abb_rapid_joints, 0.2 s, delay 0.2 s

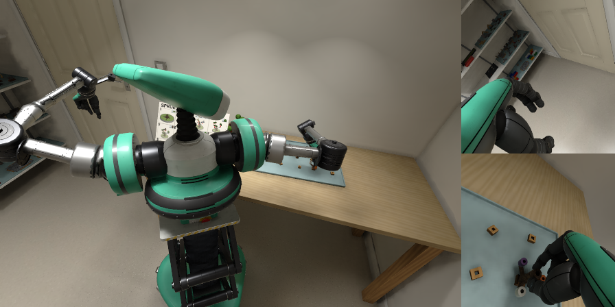R joints 102 117 -109 102 -127 97 -56, 175 -683 66, 0 0 -100, -72 -70 0, 2, tips 15 35 124, 16 60 125, 7 44 70, -10 40 61, -21 40 56. L joints -8 110 36 115 81 -84 67, 475 368 331, 0 0 -100, -85 -53 0, 45, tips 15 -16 124, 24 -76 125, 6 -77 125, -10 -40 66, -21 -39 59. Torso joints 242. Base. Camera -538 44 835, 74 -24 -63, -28 -96 3
T_ROB_R: MoveAbsJ [102.3,117.4,-109.0,102.3,-126.6,96.8,-56.5], vmax, fine, tool0;
T_ROB_R: g_MoveTo 1.8;
T_ROB_R: Set_thumb [15.0,35.1,123.8];
T_ROB_R: Set_index [16.2,60.3,125.0];
T_ROB_R: Set_middle [6.6,43.5,69.5];
T_ROB_R: Set_ring [-9.6,39.8,61.5];
T_ROB_R: Set_little [-20.6,39.5,55.6];
T_ROB_L: MoveAbsJ [-8.2,109.8,35.7,114.7,81.4,-83.8,66.6], vmax, fine, tool0;
T_ROB_L: g_MoveTo 45.4;
T_ROB_L: Set_thumb [15.3,-16.4,124.1];
T_ROB_L: Set_index [23.8,-76.4,125.0];
T_ROB_L: Set_middle [6.3,-77.0,125.1];
T_ROB_L: Set_ring [-10.2,-40.3,66.0];
T_ROB_L: Set_little [-21.2,-38.7,59.3];
Set_torso [242.1];
Set_base [0.0,0.0,0.0];

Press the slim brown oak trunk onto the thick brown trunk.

T_ROB_R: MoveAbsJ [98.5,114.6,-98.5,105.4,-118.2,110.4,-45.2], vmax, fine, tool0;
T_ROB_R: g_MoveTo 0.0;
T_ROB_R: Set_thumb [16.0,44.7,121.0];
T_ROB_R: Set_index [17.4,51.1,122.2];
T_ROB_R: Set_middle [6.7,43.6,65.1];
T_ROB_R: Set_ring [-9.6,39.8,58.5];
T_ROB_R: Set_little [-20.7,39.5,53.3];
T_ROB_L: MoveAbsJ [-8.3,109.9,35.7,114.6,81.4,-83.7,66.6], vmax, fine, tool0;
T_ROB_L: g_MoveTo 45.5;
T_ROB_L: Set_thumb [15.3,-15.9,123.8];
T_ROB_L: Set_index [23.8,-76.1,125.0];
T_ROB_L: Set_ring [-10.2,-40.3,66.1];
T_ROB_L: Set_little [-20.9,-38.8,59.3];
